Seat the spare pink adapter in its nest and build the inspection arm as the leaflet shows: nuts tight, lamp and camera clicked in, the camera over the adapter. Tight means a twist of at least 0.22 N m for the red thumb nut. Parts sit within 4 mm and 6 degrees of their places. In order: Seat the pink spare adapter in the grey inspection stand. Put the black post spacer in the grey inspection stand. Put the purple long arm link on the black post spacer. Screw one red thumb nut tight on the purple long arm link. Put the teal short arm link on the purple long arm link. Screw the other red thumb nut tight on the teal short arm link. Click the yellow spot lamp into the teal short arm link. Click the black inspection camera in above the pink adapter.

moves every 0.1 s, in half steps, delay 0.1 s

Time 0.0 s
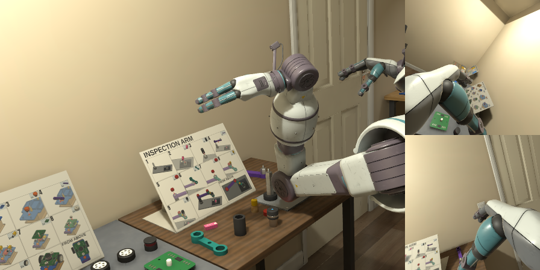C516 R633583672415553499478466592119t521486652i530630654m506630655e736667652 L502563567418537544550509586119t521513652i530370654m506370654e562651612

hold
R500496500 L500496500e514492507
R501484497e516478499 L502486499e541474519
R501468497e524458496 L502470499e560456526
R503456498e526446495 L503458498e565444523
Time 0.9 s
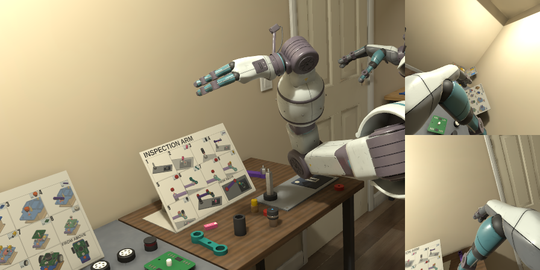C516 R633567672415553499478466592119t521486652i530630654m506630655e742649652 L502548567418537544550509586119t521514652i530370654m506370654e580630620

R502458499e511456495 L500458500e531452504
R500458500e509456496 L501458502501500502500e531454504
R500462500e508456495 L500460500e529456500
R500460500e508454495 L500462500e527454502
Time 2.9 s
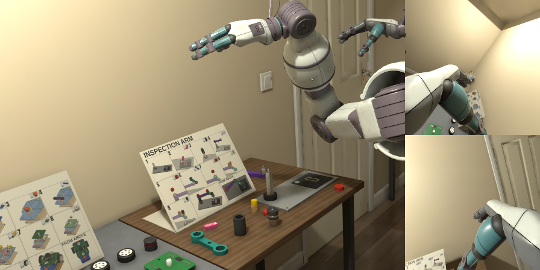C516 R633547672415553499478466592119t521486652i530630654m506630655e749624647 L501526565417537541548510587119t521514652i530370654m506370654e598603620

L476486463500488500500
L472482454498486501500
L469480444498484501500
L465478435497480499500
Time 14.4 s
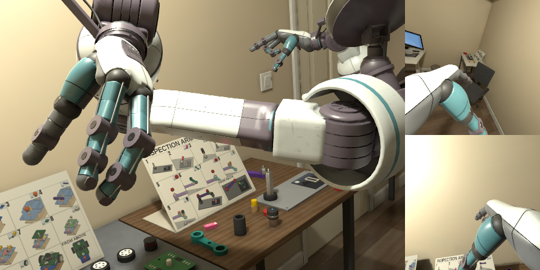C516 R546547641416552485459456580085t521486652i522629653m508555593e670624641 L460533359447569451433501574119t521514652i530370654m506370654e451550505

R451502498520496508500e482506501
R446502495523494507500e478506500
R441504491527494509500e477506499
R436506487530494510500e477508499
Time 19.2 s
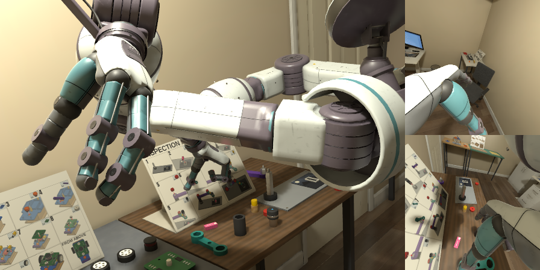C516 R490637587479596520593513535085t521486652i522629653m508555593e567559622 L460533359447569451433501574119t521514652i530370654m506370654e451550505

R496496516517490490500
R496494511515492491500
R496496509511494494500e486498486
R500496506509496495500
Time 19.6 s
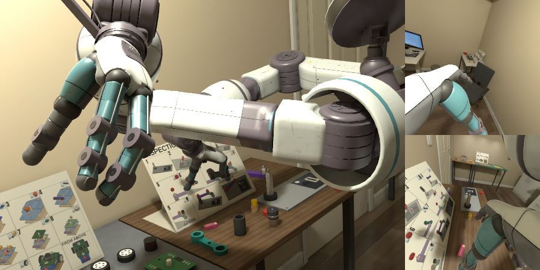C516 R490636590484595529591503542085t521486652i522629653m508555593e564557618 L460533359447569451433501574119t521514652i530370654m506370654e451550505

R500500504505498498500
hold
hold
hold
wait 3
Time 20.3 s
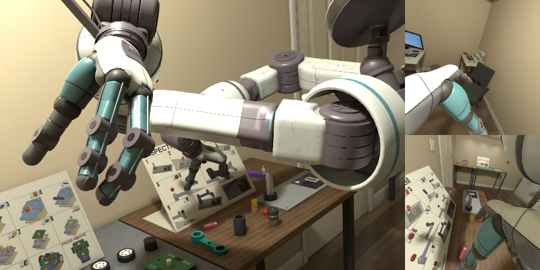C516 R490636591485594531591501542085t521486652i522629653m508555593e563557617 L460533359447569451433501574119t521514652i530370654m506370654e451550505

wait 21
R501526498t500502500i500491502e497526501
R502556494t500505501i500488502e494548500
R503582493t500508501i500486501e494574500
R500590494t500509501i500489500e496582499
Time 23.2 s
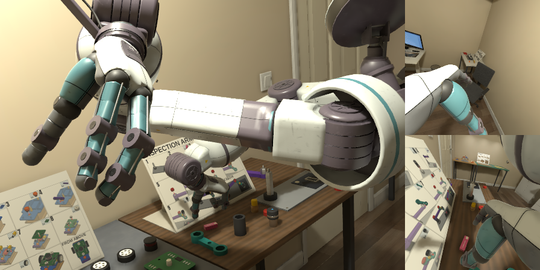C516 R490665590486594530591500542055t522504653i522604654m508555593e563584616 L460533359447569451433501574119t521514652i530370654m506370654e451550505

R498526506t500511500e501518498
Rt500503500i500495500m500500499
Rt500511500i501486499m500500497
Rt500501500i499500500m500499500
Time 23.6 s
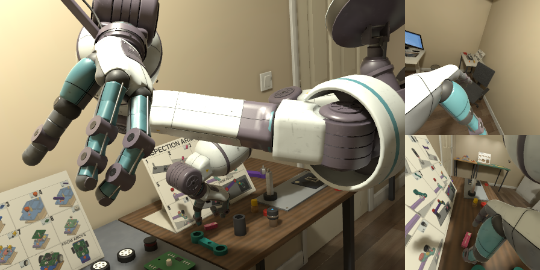C516 R490668591485594530590500543041t522514653i522596654m508555592e563586616 L460533359447569451433501574119t521514652i530370654m506370654e451550505

Rt500503500i499500500m500500501
Rt500498500i499507501
hold
hold
R497508503500502500500t500504500i500497500e501512498
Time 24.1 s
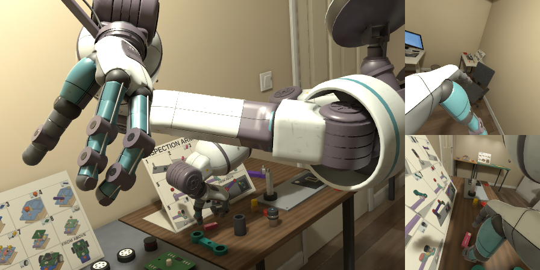C516 R490668591485594530590500543041t522516653i521600655m508555593e563586616 L460533359447569451433501574119t521514652i530370654m506370654e451550505

R494518509t500506500i501494500m500500499e501526496
R494526510502504501500t500502500i500499500m501500500e502532494
R493526512502504501500t500503500i500497500e500524494
R494520509t499500500i500501500m500500501
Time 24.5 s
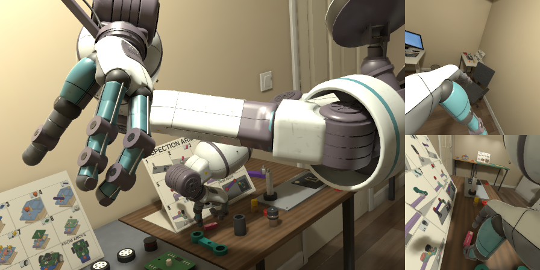C516 R488672592486594531591500541036t522519653i522597655m509555593e563591615 L460533359447569451433501574119t521514652i530370654m506370654e451550505

R496512505499502502500
Rt500499500
hold
hold
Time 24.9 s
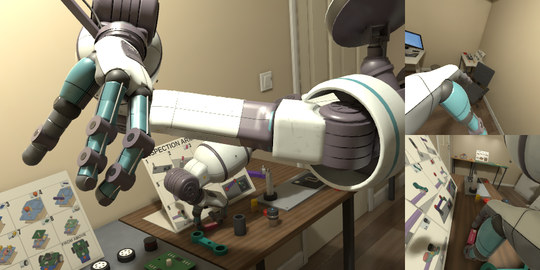C516 R488674593485594531592501540036t521519653i522597655m508555593e563592615 L460533359447569451433501574119t521514652i530370654m506370654e451550505

R500502500
R500506500e503512499
R500508500e504516500
R500508500e501514498
R500500500
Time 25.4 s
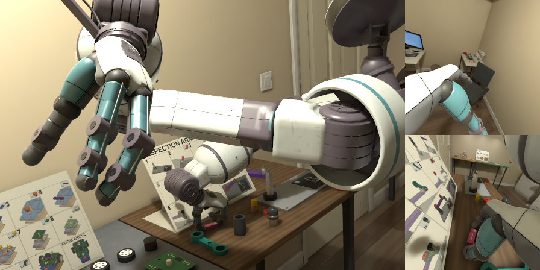C516 R488675593485594531592501540036t521519653i522597655m508555593e563594615 L460533359447569451433501574119t521514652i530370654m506370654e451550505

hold
hold
hold
hold
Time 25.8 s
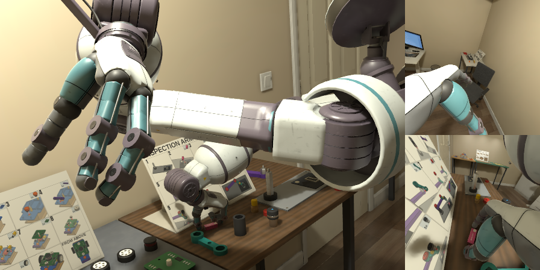C516 R488675593485594531592501540036t521519653i522597655m508555593e564595615 L460533359447569451433501574119t521514652i530370654m506370654e451550505

hold
Rt500501500i500499500
Rt500505500i500495500
hold
Rt500505500i500494500
Rt500504500i500494500
Rt500504500i501494500
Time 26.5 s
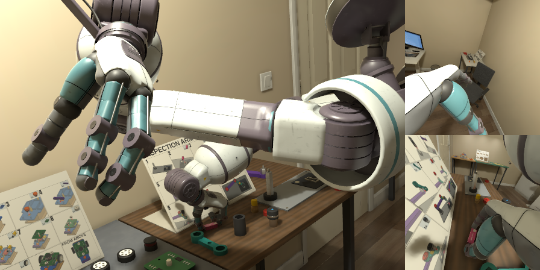C516 R488675593485594531592501540027t522525653i522590655m508555593e564595615 L460533359447569451433501574119t521514652i530370654m506370654e451550505

Rt500504500i501494500
Rt500501500i500497500
Rt500504499i500494499m500500498
Rt501508498i501491498m500499496
hold
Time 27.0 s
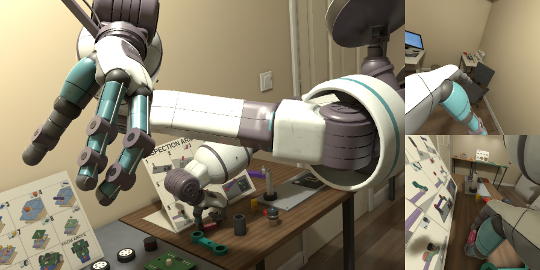C516 R488675593485594531592501540024t522526653i522587655m509554591e564595615 L460533359447569451433501574119t521514652i530370654m506370654e451550505

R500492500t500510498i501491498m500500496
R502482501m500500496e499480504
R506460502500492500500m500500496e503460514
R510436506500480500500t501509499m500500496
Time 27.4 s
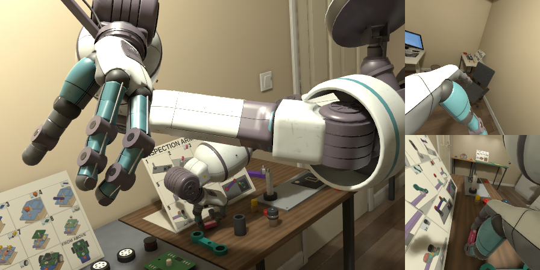C516 R488671593485594531591501542024t521526653i522587655m509554586e564590616 L460533359447569451433501574119t521514652i530370654m506370654e451550505

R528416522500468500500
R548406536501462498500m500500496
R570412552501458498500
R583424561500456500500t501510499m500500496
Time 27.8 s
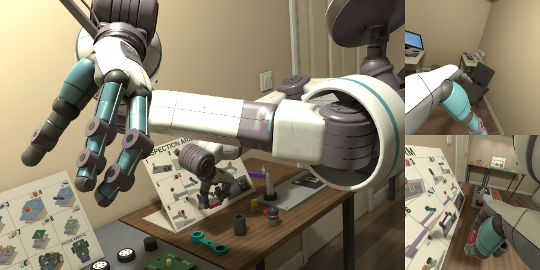C516 R497652600477594526576501565024t521526653i522586655m509554582e576574630 L460533359447569451433501574119t521514652i530370654m506370654e451550505

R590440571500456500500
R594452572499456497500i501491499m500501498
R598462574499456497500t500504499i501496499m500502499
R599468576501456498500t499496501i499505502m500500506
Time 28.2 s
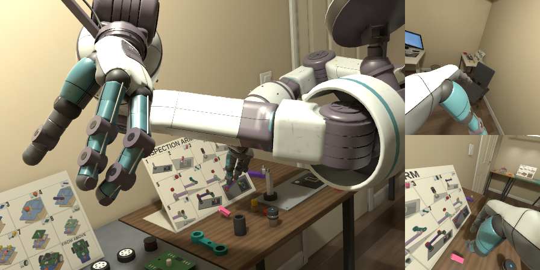C516 R516641615470594517551501586010t522536652i524577653m509555579e605559646 L460533359447569451433501574119t521514652i530370654m506370654e451550505

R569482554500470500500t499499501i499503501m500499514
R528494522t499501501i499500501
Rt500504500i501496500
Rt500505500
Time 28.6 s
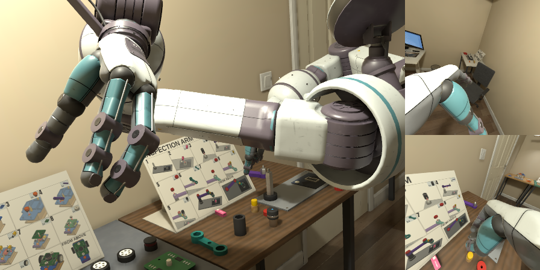C516 R526639622467594513538501592010t521536653i523579655m509554592e621555651 L461532359447569451433501574119t521514652i530370654m506370654e451550505

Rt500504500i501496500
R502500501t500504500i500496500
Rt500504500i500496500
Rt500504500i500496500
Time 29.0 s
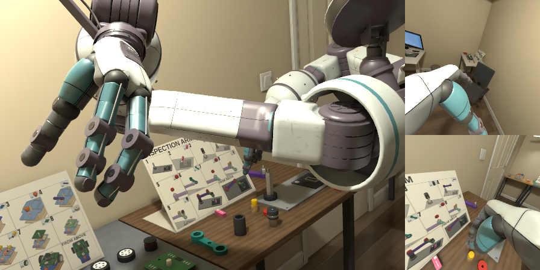C516 R525639622467594513539501592003t522541653i524574655m509554593e621555651 L461533359447569451433501574119t521514652i530370654m506370654e451550505

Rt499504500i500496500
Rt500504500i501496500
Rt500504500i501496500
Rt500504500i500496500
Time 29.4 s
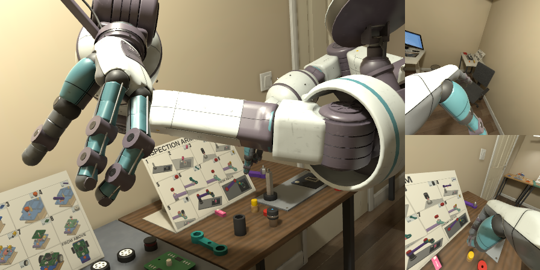C516 R525639622468594513539501592000t522546653i525569655m509554593e621555651 L460533359447569451433501574119t521514652i530370654m506370654e451550505

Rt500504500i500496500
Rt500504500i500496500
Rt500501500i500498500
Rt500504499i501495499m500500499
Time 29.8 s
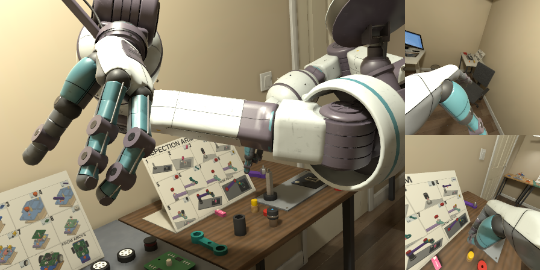C516 R525639622468594513539501592000t522549653i525566656m509554593e621555651 L460533359447569451433501574119t521514652i530370654m506370654e451550505

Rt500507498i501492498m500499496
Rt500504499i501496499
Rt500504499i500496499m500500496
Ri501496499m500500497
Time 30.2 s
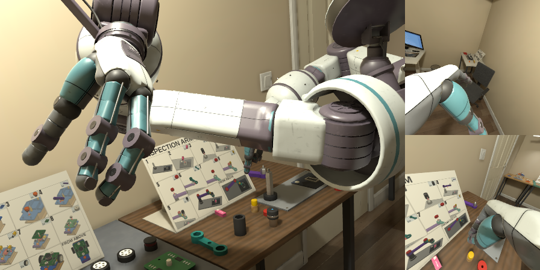C516 R525639622468594513539501592000t521549653i525565655m509554588e621555651 L460533359447569451433501574119t521514652i530370654m506370654e451550505

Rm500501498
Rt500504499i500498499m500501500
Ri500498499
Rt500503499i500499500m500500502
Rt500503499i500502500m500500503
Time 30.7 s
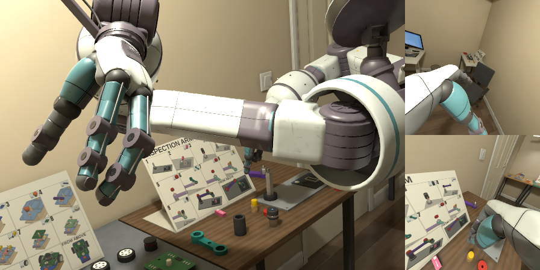C516 R525639622468594513539501592000t521548654i525563655m509555588e621555651 L460533359447569451433501574119t521514652i530370654m506370654e451550505

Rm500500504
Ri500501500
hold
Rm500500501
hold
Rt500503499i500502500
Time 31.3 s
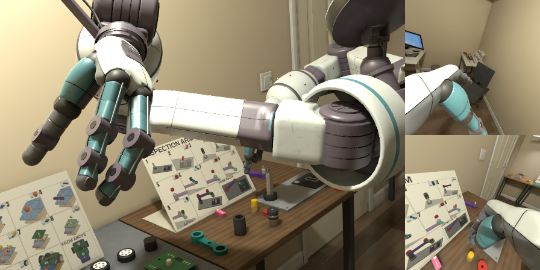C516 R525639622468594513539501592000t521547654i526563655m509554592e621555651 L460533359447569451433501574119t521514652i530370654m506370654e451550505

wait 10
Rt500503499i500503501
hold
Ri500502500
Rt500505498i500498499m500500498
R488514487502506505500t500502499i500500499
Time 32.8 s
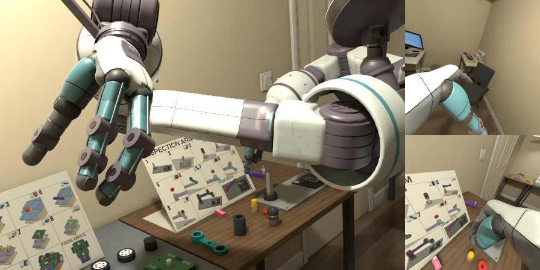C516 R525639622468594513539501592000t521548653i526564655m509554592e621555651 L460533359447569451433501574119t521514652i530370654m506370654e451550505

R473534465504518510500t500492500i498515503m500500499e428506480
R456556443509530515500t500482500i497522501m500500502e385520464
R444566430514538519500t500481500i497523500e361554448
R440580430516542519500t500487500i498514498m500500502e362588440
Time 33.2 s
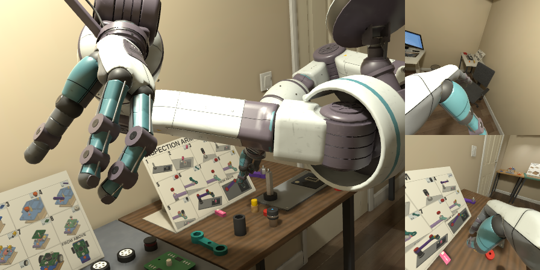C516 R517649612462589525556501583014t521533653i523581656m509554592e600561644 L460533359447569451433501574119t521514652i530370654m506370654e451550505

R439592443516542519500e364574426
R449584466515536517500t500499500e384538425
R463566491514528512500e418514441
R481542503508518507500e456514465
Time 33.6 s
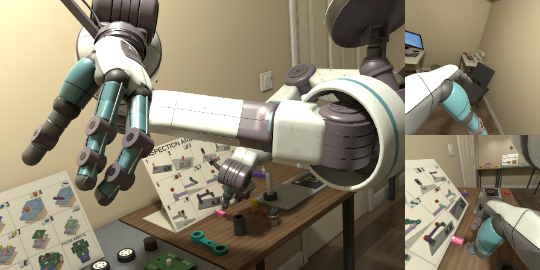C516 R506666605461580546576500565023t521528653i522588655m509554593e576572630 L460533359447569451433501574119t521514652i530370654m506370654e451550505

Rt501501500
R501502503
hold
hold
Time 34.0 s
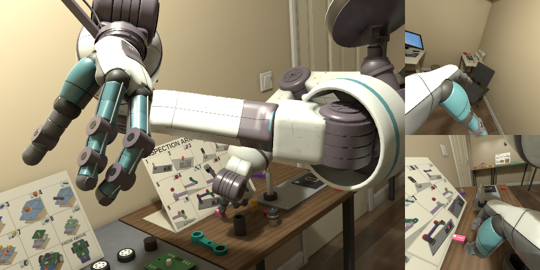C516 R505668606461579548578501562022t521529653i522588655m509554593e574573628 L461533359447569451433501574119t521514652i530370654m506370654e451550505

hold
hold
R499500502i500499500
R494504510497500497500t500503500i500497500
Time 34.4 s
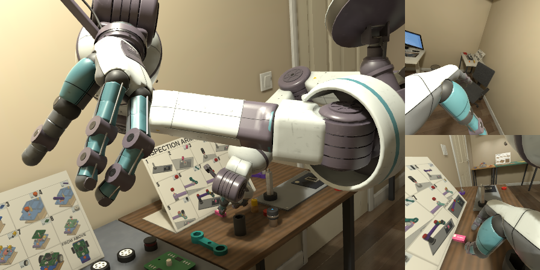C516 R505668606461579547578501562022t521529653i522588655m509554593e574573628 L460533359447569451433501574119t521514652i530370654m506370654e451550505

R485510522493500495500i500496499m500500499
R477514530492500493500t500501500i500498500m499500500
R474518533490500492500i500499500m499500500
R477520530491500494500t500503499i501496499m500500499
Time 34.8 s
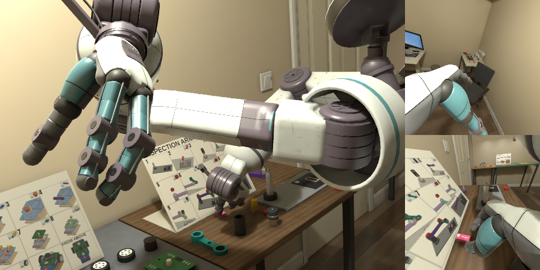C516 R501671611466583543578500562018t522531653i523585655m508554593e575574629 L460533359447569451433501574119t521514652i530370654m506370654e451550505

R482518523t500501500i500501500m501500500
R490514515i500501500
R493510508m500500501
hold
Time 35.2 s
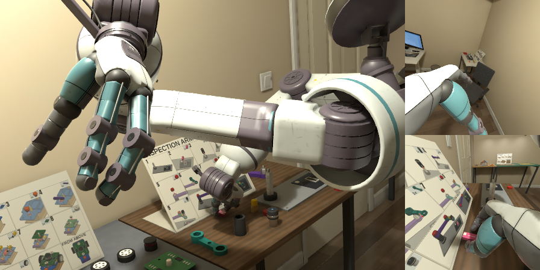C516 R498675615467585542578500562017t522532653i523585655m509554592e575576629 L460533359447569451433501574119t521514652i530370654m506370654e451550505

hold
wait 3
Rt500503500i500498500
Rt500505500i500496500
hold
